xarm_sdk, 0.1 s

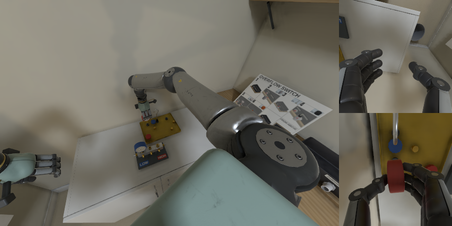R 683 -290 123, 0 0 -100, -98 19 0, 22, tips 0 -20 144, 23 20 146, 0 20 146, -23 20 146. L 501 212 319, 19 -4 -98, 19 98 0, 52, tips 0 36 145, 23 -34 147, 0 -34 147, -23 -34 147. Base. Head -40 46. Camera 118 -52 758, 53 -45 -72, -64 -77 0
right.set_servo_cartesian([683.4, -289.8, 122.8, -179.8, -0.1, -101.1])
right.set_gripper_position(149)
right.move_thumb(0.0, -19.9, 143.9)
right.move_index(23.0, 20.2, 146.3)
right.move_middle(0.0, 19.9, 146.2)
right.move_ring(-23.0, 19.6, 146.3)
left.set_servo_cartesian([500.7, 211.7, 318.6, -180.0, 11.0, 168.8])
left.set_gripper_position(351)
left.move_thumb(0.0, 35.9, 144.8)
left.move_index(23.0, -33.6, 147.0)
left.move_middle(0.0, -33.9, 146.6)
left.move_ring(-23.0, -33.8, 146.6)
base.move(0.0, 0.0, 0.0)
head.move(-39.8, 45.7)

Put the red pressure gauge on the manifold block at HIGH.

right.set_servo_cartesian([683.3, -289.5, 122.8, -180.0, -0.1, -101.1])
right.set_gripper_position(52)
right.move_thumb(0.0, 1.8, 134.1)
right.move_index(23.0, 6.2, 141.2)
right.move_middle(0.0, 6.2, 141.5)
right.move_ring(-23.0, 5.8, 142.0)
left.set_servo_cartesian([501.1, 211.8, 318.3, -179.9, 11.0, 168.8])
left.set_gripper_position(352)
left.move_thumb(0.0, 35.5, 145.1)
left.move_index(23.0, -33.8, 147.0)
left.move_middle(0.0, -34.3, 146.4)
head.move(-39.7, 45.7)
